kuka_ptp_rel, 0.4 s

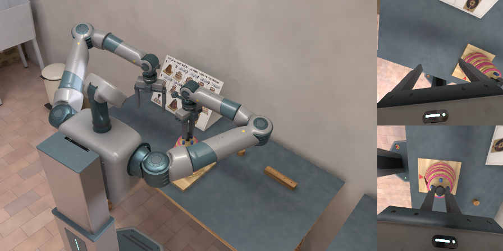R joints 97 36 -81 129 -78 96 -165, 447 -133 225, 0 0 -100, 98 -21 0, 30. L joints 119 32 -107 120 -69 78 104, 483 114 249, 0 0 -100, 36 -93 0, 120. Torso joints 678. Base. Camera -625 -791 1410, 64 39 -67, 55 -83 4

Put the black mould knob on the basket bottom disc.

R: PTP_REL {A1 1.53, A2 0.21, A3 -2.29, A4 -0.09, A5 0.28, A6 -1.82, A7 22.45}
R: GRIP(20.0)
L: PTP_REL {A1 -0.08, A2 -0.02, A3 -0.05, A4 -0.09, A5 -0.05, A6 -0.02, A7 -0.07}
